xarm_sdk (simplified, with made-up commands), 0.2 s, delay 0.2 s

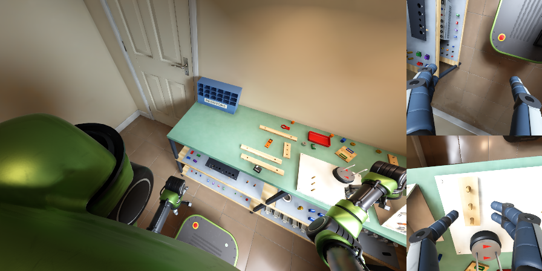R 594 -557 868, 0 0 -100, -1 100 0, 58, tips 0 -37 145, 12 38 146, -12 38 146. L 204 240 705, 26 4 -97, -95 -15 -26, 126, tips 0 75 145, 12 -74 147, -12 -74 147. Base. Camera 98 33 1577, 54 28 -79, 46 -89 0
right.set_servo_cartesian([594.1, -557.0, 868.4, -179.7, 0.3, -179.5])
right.set_gripper_position(392)
right.move_thumb(0.0, -37.3, 145.1)
right.move_index(11.5, 37.8, 146.3)
right.move_middle(-11.5, 38.1, 146.2)
left.set_servo_cartesian([204.4, 239.9, 704.8, -165.0, 0.1, -81.2])
left.set_gripper_position(850)
left.move_thumb(0.0, 75.2, 145.4)
left.move_index(11.5, -74.1, 146.5)
left.move_middle(-11.5, -74.1, 146.5)
base.move(0.0, 0.0, 0.0)

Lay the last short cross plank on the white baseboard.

right.set_servo_cartesian([598.0, -550.8, 880.6, -179.7, -0.1, -178.9])
right.set_gripper_position(387)
right.move_thumb(0.0, -37.7, 145.1)
right.move_index(11.5, 37.0, 146.3)
right.move_middle(-11.5, 37.5, 146.2)
left.set_servo_cartesian([204.4, 239.9, 704.7, -165.0, 0.1, -81.2])
